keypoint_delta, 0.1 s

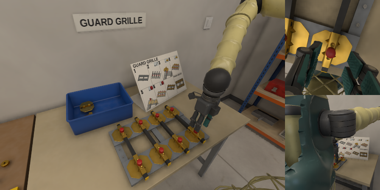R 272 460 416, 0 100 0, 87 0 50, 47. Base. Camera 555, 1 58 81, 100 -1 0

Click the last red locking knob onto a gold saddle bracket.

R515467510489500494509500506 B500500500
